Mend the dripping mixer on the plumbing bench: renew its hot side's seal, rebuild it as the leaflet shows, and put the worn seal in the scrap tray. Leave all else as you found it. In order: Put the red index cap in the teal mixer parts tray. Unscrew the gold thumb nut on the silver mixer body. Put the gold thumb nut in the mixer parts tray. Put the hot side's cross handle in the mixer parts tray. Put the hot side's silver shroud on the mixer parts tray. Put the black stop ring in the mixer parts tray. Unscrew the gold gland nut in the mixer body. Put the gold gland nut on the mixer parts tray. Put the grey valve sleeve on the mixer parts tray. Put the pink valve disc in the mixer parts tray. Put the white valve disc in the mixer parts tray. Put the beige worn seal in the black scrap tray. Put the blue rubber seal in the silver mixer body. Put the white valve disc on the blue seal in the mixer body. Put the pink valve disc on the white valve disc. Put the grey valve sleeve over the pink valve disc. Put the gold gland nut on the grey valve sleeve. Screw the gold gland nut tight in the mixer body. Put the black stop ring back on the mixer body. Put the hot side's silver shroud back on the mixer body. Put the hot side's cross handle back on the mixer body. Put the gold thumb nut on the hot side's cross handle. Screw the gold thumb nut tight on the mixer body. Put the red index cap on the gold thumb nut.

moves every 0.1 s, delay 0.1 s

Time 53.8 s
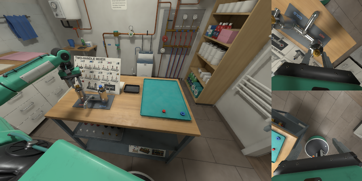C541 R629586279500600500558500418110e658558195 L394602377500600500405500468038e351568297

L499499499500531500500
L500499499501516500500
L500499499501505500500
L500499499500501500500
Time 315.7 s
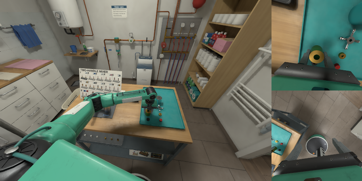C541 R629590279500600500558500418110e657559193 L524662365500600500600500493046e433608343

hold
hold
hold
L499496499
L499493499
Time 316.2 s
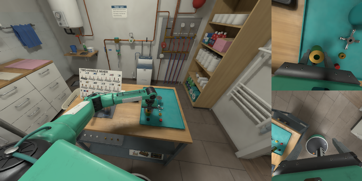C541 R629590279500600500558500418110e657559193 L524662365500600500600500493046e433608343

L499488499
L498485499
L499478500
L499472500
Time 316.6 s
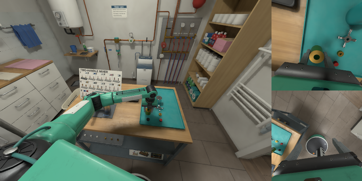C541 R629590279500600500558500418110e657559193 L524657365500600500600500493046e433606344

L498465500
L495462500
L487464501e491483506
L477469501
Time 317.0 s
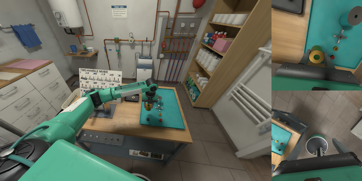C541 R629590279500600500558500418110e657559193 L522642365500600500600500493046e432601346

L464475502
L456480503
L450482504
L449482505
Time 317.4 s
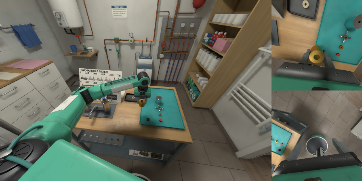C541 R629590279500600500558500418110e657559193 L507633366500600500600500493046e420596346

L448482505
L448482504e456485488
L447483504
L447482504
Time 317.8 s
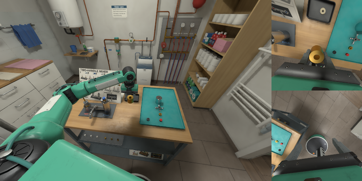C541 R629590279500600500558500418110e657559193 L485625369500600500600500493046e401591341

L447482504
L447483503
L447486503
L447488504
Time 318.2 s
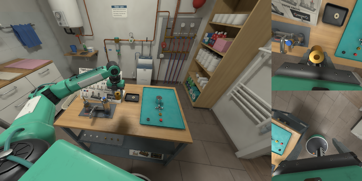C541 R629590279500600500558500418110e657559193 L463618370500600500600500493046e383584332

L447491505e466482473
L446493505
L447495505
L450497504
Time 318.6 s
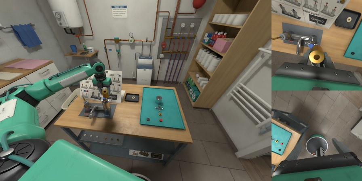C541 R629590279500600500558500418110e657559193 L440615373500600500600500493046e368578320

L453498504
L454499504
L454498503
L454498503
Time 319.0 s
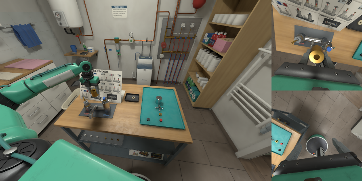C541 R629590279500600500558500418110e657559193 L420615375500600500600500493046e358572308

L456498504
L458498503
L465499502
L472502502
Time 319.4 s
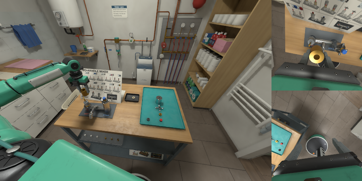C541 R629590279500600500558500418110e658559193 L401615377500600500600500493046e352566299

L482508501
L490512500
L497512499
L499511499
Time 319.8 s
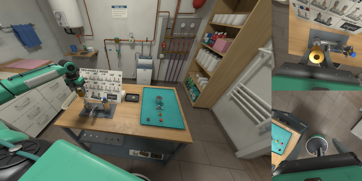C541 R629590279500600500558500418110e658559193 L394619377500600500600500493046e351564295

L500510499
L500509499
L500509499
L500510498
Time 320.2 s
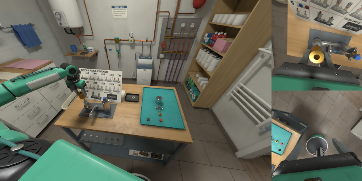C541 R629590279500600500558500418110e658559193 L394624377500600500600500493046e350565295

L501510498
L501509499
L500509499
L500510499
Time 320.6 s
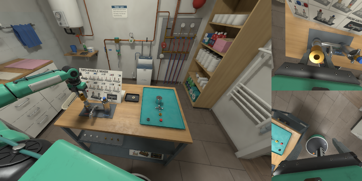C541 R629590279500600500558500418110e658559193 L394629377500600500600500493046e351565296

L500510499
L500509499
L500508499
L500507499
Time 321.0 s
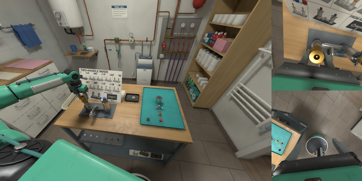C541 R629590279500600500558500418110e658559193 L394634377500600500600500493046e351566296

L500505499
hold
hold
hold
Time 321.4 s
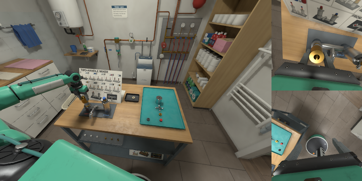C541 R629590279500600500558500418110e658559193 L394636378500600500600500493046e351567296

hold
hold
L500499498
L501499498
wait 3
L500500499
L500501499
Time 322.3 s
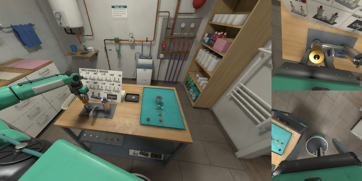C541 R629590279500600500558500418110e658559193 L395636377500600500600500493046e351567296

L500502499
L500503499
L500503499
L500503499
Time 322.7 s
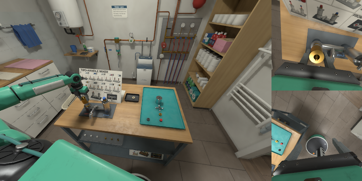C541 R629590279500600500558500418110e658559193 L395638377500600500600500493046e351567297

L500502498
L500502498
hold
hold
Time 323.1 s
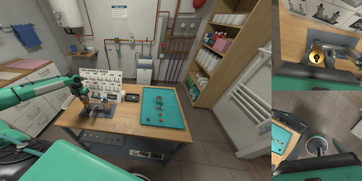C541 R629590279500600500558500418110e658559193 L395640377500600500600500493046e351567297

hold
L501501499
L501503499
L500505499
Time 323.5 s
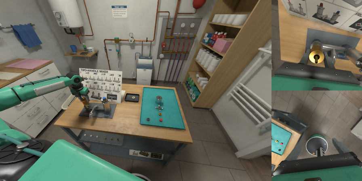C541 R629590279500600500558500418110e658559193 L395641377500600500600500493046e351567297

L499505499
L499505499
L500504499
L500504499
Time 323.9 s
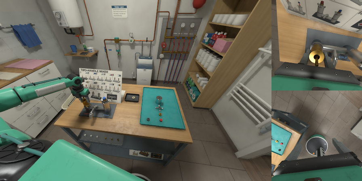C541 R629590279500600500558500418110e658559193 L395643377500600500600500493046e351568297

L500503499
L500502499
L500501499
L500501499
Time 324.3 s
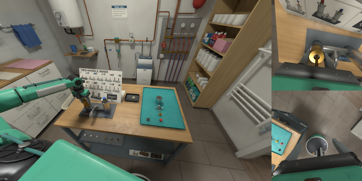C541 R629590279500600500558500418110e658559193 L395645377500600500600500493046e352568297

L501501499
hold
L501500499
hold
hold
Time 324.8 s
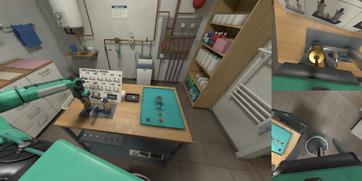C541 R629590279500600500558500418110e658559194 L395646378500600500600500493046e352569298

hold
L501500499500509500500
L501500499500520500500
L501501499500532500500
L501501499500540500500
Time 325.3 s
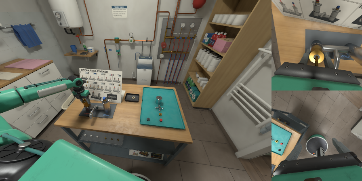C541 R629590279500600500558500418110e658559194 L395646378500600500598500479046e352569298

L501501498500544500500
L501500498500545500500
L501501498500546500500
L501501498500546500500
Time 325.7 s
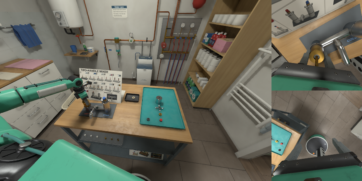C541 R629590279500600500558500418110e658559194 L395646377500600500568500426046e352569298

L501501498500545500500
L501501498500545500500
L501501498500545500500
L501501498500545500500
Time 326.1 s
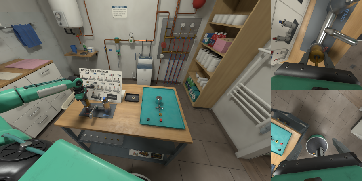C541 R629590279500600500558500418110e658559194 L395646377500600500508500400046e352569298

L500501498500545500500
L500501498500546500500
L500501498500546500500
L500501498500545500500
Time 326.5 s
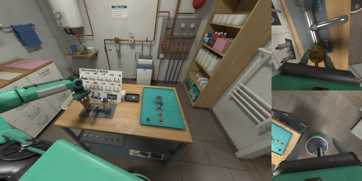C541 R629590279500600500558500418110e658559194 L395646377500600500445500417046e351569297

L500501498500545500500
L500501499500545500500
L500501499500545500500
L500501499500544500500
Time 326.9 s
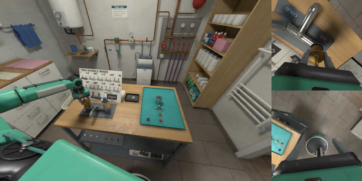C541 R629590279500600500558500418110e658559194 L395646377500600500405500468046e351569297

L500501499500536500500e501498502
Re500500502 L500501499500526500500
L500501499500515500500
hold
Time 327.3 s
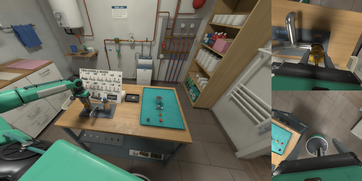C541 R629591279500600500558500418110e658559194 L395647377500600500402500520046e352569298

hold
hold
L501500499500500500516
L501499499500498500500
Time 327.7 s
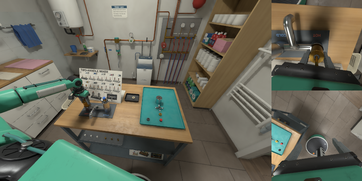C541 R629590279500600500558500418110e658559194 L395646377500600500403500525046e351569297

L500498499500489500500
L499498499500477500500
L500498499500462500500
L500499499500451500500
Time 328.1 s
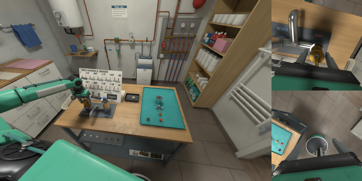C541 R629590279500600500558500418110e658559194 L395646377500600500400500501062e351569297

L500499499500446500500
L500499499500445500500
L500499499500445500500
L500499499500445500500
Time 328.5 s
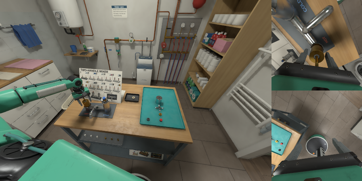C541 R629590279500600500558500418110e658559193 L395646377500600500429500429062e351569297

L500499499500445500500
L500499499500445500500
L500499499500445500500
L500499499500445500500
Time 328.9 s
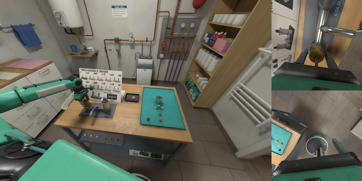C541 R629590279500600500558500418110e658559194 L395646377500600500504500400062e351569297

L500499499500445500500
L500499499500445500500
L500499499500445500500
L500499499500445500500
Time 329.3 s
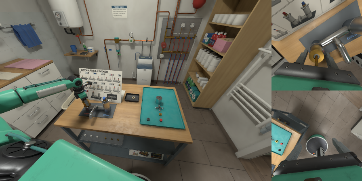C541 R629590279500600500558500418110e658559194 L395646377500600500575500434062e351569297

L500499499500445500500
L500499499500445500500
L500499499500445500500
L500499499500445500500
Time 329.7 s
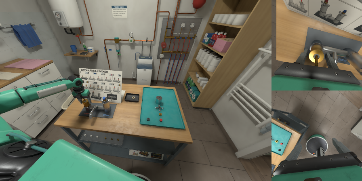C541 R629590279500600500558500418110e658559194 L395646377499600500599501510062e352570297

L500499499501445500500
L500499499501445500500
L500499499500445500500
L500499499500445499500
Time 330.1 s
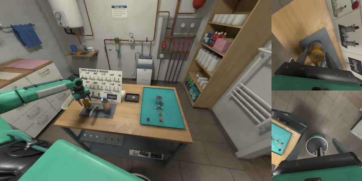C541 R629590279500600500558500418110e658559194 L395646377499600500561500579062e352570297

L500499499501445500500
L500499499500445500500
L500499499500445500500e501498502
L500499499500447500500
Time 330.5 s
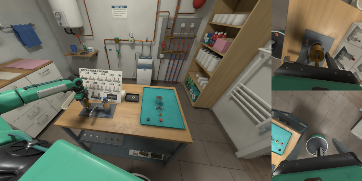C541 R629590279500600500558500418110e658559194 L395646377500600499483500599062e352570297

L500499499501456500500
L500500498500468500500
L500499499500483500500
L500499499
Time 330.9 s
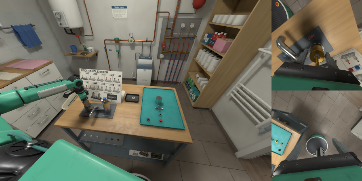C541 R629591279500600500558500418110e658559193 L395647377500600499432500573062e352570297

hold
L500499499500500500492
L500499499
hold
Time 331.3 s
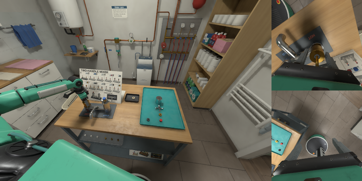C541 R629591279500600500558500418110e658559193 L395647377500600499431500572054e352570297

L500499499501501500492
hold
L500499498500500500492
hold
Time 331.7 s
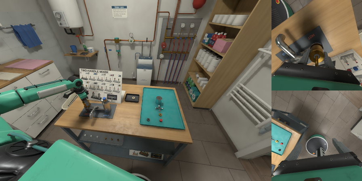C541 R629591279500600500558500418110e658559193 L395647377500600500431500572047e352570297

hold
L500499498500502500500
L500499498500510500500
L501499498500520500500
L501499498500533500500
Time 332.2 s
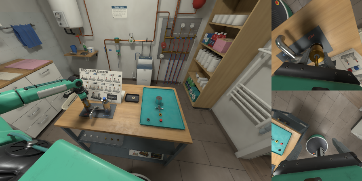C541 R629591279500600500558500418110e658559193 L395647377500600500435500576046e352570297

L500499498500544500500
L500499498500548500500
L500499498500549500500
L500499498500549500500
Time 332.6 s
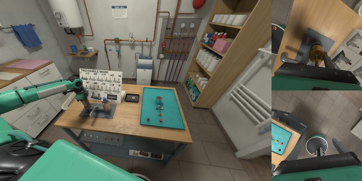C541 R629591279500600500558500418110e658559193 L395647377500600500487500599046e352570297

L500499498500549500500
L500499498500548501500
L500499499500548501500
L501499499500548500500
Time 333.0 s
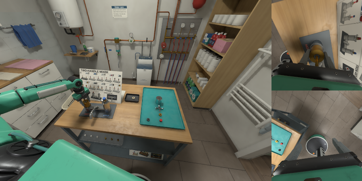C541 R629591279500600500558500418110e658559193 L395647377500600500556500583046e352570297

L501499499500548500500
L500499499500548500500
L500499499500548500500
L500499499500548500500
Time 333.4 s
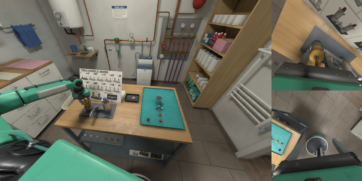C541 R629591279500600500558500418110e658559193 L395647377500600500597500526046e352570297

L500499499500549500500
L501499499500549500500
L501499499500548500500
L501499499500548500500
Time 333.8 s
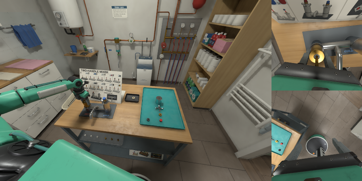C541 R629591279500600500558500418110e658559193 L395647377500600500590500456046e352570297

L500499499500548500500
L500500499500548500500
L500500499500548500500
L501500499500548500500
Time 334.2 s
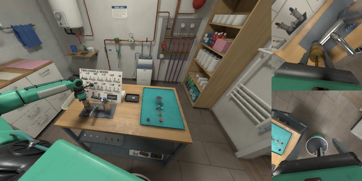C541 R629591279500600500558500418110e658559193 L394647377500600500539500408046e352571297

L501499499500548500500
L501499499500549500500
L501499498500549500500
L501499498500548500500
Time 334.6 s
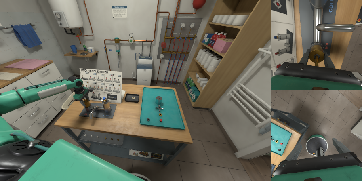C541 R629591279500600500558500418110e658559193 L395647377500600500469500405046e352571297

L501499498500548500500
L500500498500548500500
L500500498500548500500
L500500498500548500500
